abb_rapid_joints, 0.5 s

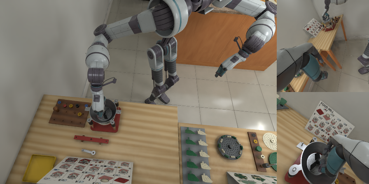R joints -43 21 73 124 54 -69 12, 113 -745 155, -1 1 -100, 71 -71 -1, 7, tips 25 38 134, 26 75 135, 9 55 80. L joints 77 52 -75 133 85 -60 -15, 414 23 225, -2 -2 -100, 2 100 -2, 23, tips 21 -28 153, 22 -88 154, 9 -54 93. Torso joints 543. Base. Camera 552 -855 1113, -36 34 -87, 64 77 3
T_ROB_R: MoveAbsJ [-42.9,21.2,72.6,124.4,53.9,-69.0,12.0], vmax, fine, tool0;
T_ROB_R: g_MoveTo 7.4;
T_ROB_R: Set_thumb [24.8,37.6,133.6];
T_ROB_R: Set_index [26.5,75.5,135.3];
T_ROB_R: Set_middle [8.6,55.4,80.4];
T_ROB_L: MoveAbsJ [76.9,51.8,-75.0,133.1,85.1,-59.7,-14.6], vmax, fine, tool0;
T_ROB_L: g_MoveTo 23.1;
T_ROB_L: Set_thumb [21.5,-27.9,153.0];
T_ROB_L: Set_index [22.1,-88.5,154.2];
T_ROB_L: Set_middle [8.6,-54.3,92.9];
Set_torso [543.2];
Set_base [0.0,0.0,0.0];

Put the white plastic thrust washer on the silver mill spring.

T_ROB_R: MoveAbsJ [-42.8,21.0,72.4,124.3,53.7,-68.8,11.9], vmax, fine, tool0;
T_ROB_R: g_MoveTo 3.1;
T_ROB_R: Set_thumb [24.2,40.1,132.4];
T_ROB_R: Set_index [27.3,73.0,134.2];
T_ROB_R: Set_middle [8.6,54.4,83.4];
T_ROB_L: g_MoveTo 23.3;
T_ROB_L: Set_thumb [21.3,-27.6,153.1];
T_ROB_L: Set_index [21.8,-88.5,154.2];
T_ROB_L: Set_middle [8.5,-54.2,92.6];
